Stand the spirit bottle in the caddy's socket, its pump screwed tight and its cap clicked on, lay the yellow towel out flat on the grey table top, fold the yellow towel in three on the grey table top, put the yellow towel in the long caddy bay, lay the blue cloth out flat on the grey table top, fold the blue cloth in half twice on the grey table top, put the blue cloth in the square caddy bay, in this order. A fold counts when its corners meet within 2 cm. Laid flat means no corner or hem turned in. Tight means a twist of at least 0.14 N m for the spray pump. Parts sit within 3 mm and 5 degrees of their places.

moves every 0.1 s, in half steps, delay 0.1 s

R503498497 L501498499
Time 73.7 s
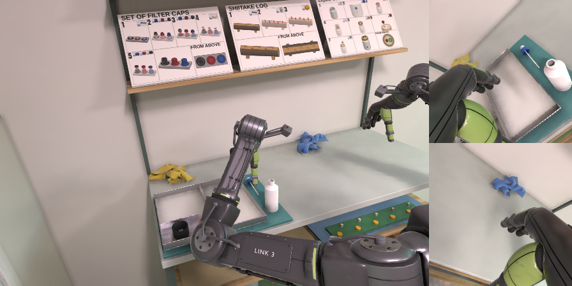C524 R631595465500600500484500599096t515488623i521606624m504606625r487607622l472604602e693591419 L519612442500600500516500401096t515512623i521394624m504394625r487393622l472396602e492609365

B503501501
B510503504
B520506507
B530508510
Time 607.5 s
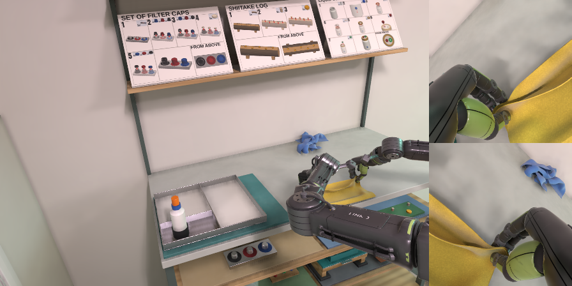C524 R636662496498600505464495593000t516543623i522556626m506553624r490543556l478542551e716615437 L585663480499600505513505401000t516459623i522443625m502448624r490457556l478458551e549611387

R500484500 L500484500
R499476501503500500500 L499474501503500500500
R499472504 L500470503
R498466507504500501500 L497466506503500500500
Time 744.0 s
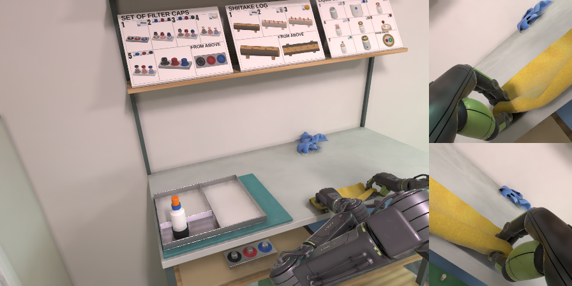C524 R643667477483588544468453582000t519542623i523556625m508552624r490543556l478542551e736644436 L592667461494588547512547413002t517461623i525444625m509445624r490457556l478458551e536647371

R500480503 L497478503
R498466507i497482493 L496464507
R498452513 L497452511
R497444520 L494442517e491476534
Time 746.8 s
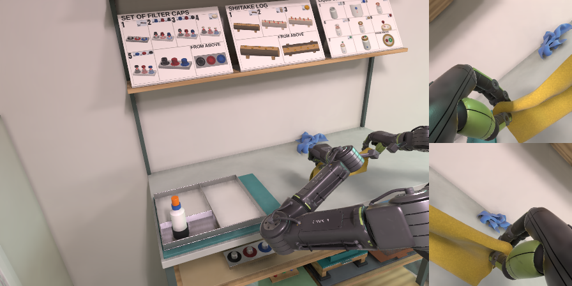C524 R640629490483588544468453582000t519543623i518557626m506550624r490543556l478542551e727628453 L588628473494588547512547413001t517461623i525444625m509445624r490457556l478458551e534631393

hold
hold
hold
hold
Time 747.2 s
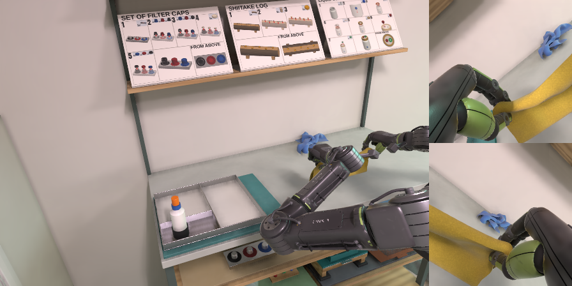C524 R640629490483588544468453582000t519543623i518557626m506550624r490543556l478542551e727628453 L588628473494588547512547413001t517461623i525444625m509445624r490457556l478458551e534631393

hold
hold
hold
B501500503
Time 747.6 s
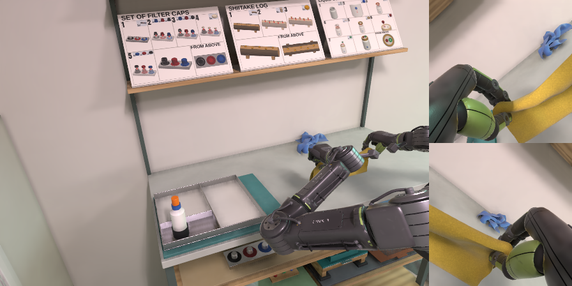C524 R640629490483588544468453582000t519543623i518557626m506550624r490543556l478542551e727628453 L588628473494588547512547413001t517461623i525444625m509445624r490457556l478458551e534631393

B502499511
R500498500 B504497523
R500498500 B507496533
B509496543
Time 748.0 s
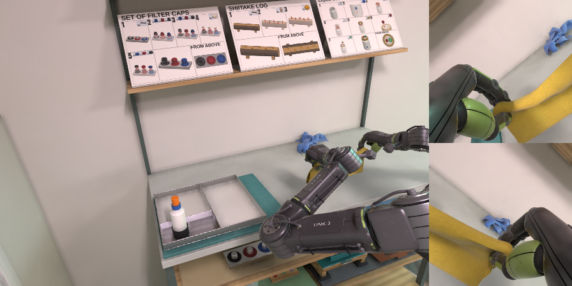C524 R634629491481588543464453581000t519543623i518557626m506550624r490543556l478542551e724628457 L583628471492588547516547413001t517461623i525444625m509445624r490457556l478458551e533631390

B511495551
B512494559
B514494566
B515493572
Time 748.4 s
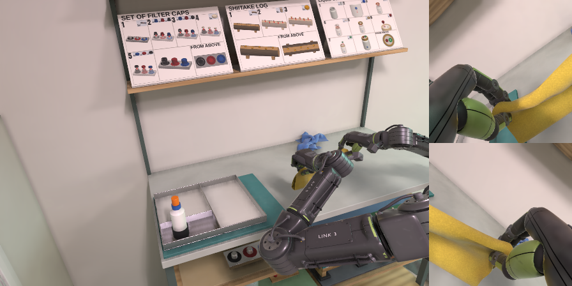C524 R614629492474588539452453574000t519543623i518557626m506550624r490543556l478542551e709628472 L567628465484588545529547417001t516461623i525444625m509445624r490457556l478458551e531631378

B516493576
B516493579
B516492580
B516492580
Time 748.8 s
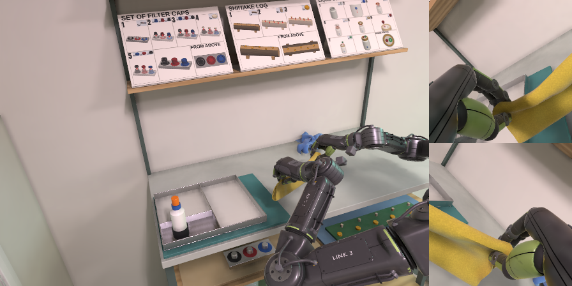C524 R586629488466588532436453561000t519543623i518557626m506550624r490543556l478542551e684628490 L546628451475588540548547426001t516461623i525444625m509445624r490457556l478458551e531631358

B516493578
B516493575
B515493570
B513494564
